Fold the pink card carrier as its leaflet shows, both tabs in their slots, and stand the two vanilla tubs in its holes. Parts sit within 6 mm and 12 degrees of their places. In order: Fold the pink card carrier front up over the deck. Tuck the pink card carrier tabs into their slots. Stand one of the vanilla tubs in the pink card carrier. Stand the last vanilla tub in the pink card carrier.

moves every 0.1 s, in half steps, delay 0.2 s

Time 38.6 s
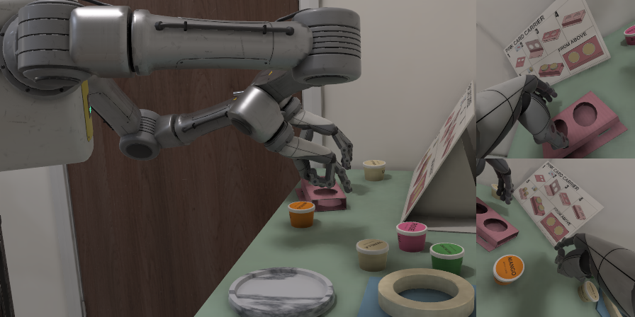C515 R536612579510599503598490517000t527585602i531618631m505544571r489541563e531528499 L546612646508600500400508500084t511498634i525397636m507400635r489399631e435592664

R545492410500506506500 L568496565501498504500t500501500i500501500m499500500
R543492411500508506500 L568496565501498503500t500501500i500501500m500501500
R540492414497508508500 L568496565501496503500m500499500
R535492428498506506500 L566502564501496503500
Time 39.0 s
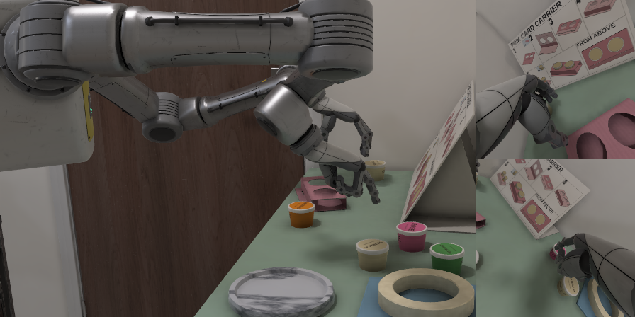C515 R546611560505600502599495512000t527585602i531618631m505544571r489541563e530523479 L561610660503600499400503497080t511496634i525399636m506401635r489399631e449582666

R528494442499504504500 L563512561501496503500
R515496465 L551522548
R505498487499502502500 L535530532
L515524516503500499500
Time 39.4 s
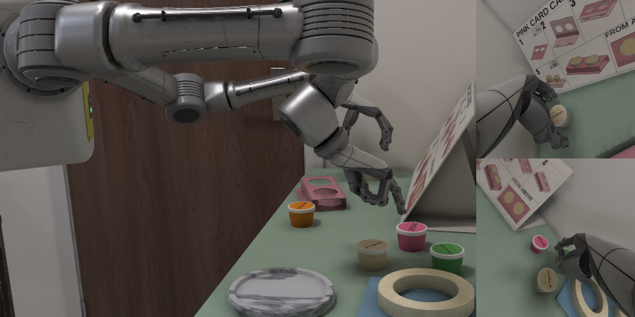C515 R553610544501600500600499507000t527585602i531618631m505544571r489541563e527519465 L576611674499600499400499495082t511498634i525400636m506400635r489399631e464571662

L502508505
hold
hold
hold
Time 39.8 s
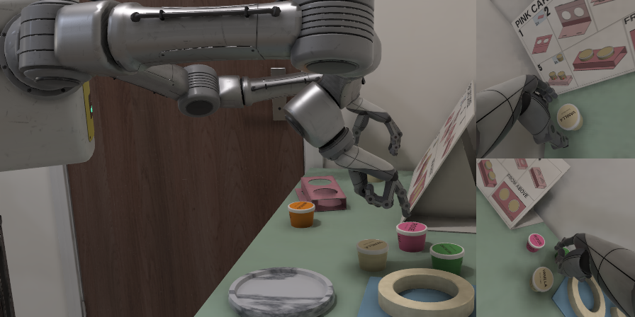C515 R554610542500600500600500506000t527585602i531618631m505544571r489541563e527518463 L581615678499600499400499495082t511498634i525400636m506400635r489399631e471567659

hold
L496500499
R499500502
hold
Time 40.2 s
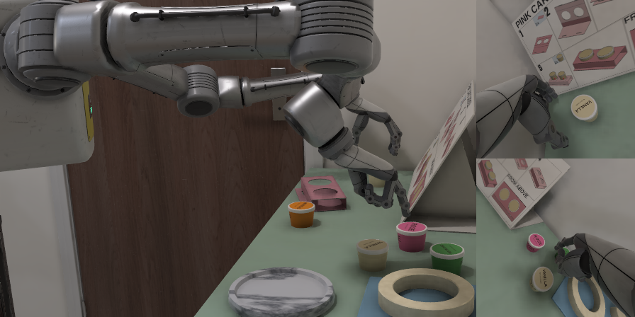C515 R554610542500600500600500506000t527585602i531618631m505544571r489541563e527518463 L581615678499600499400499495082t511498634i525400636m506400635r489399631e470567659

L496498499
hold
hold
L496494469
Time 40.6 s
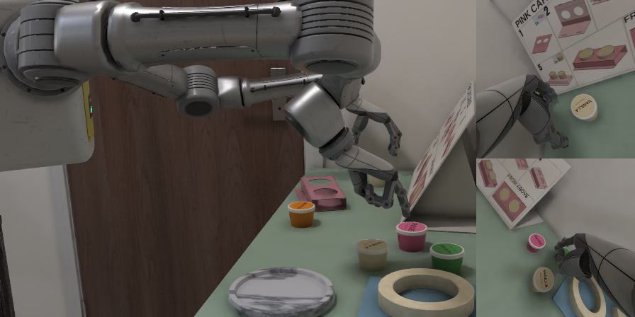C515 R554610543500600500600500506000t527585602i531618631m505544571r489541563e527518464 L581616678499600499400499495082t511498634i525400636m506400635r489399631e470567659

L498496440
L500508436
L500518447
R498498499 L499532468
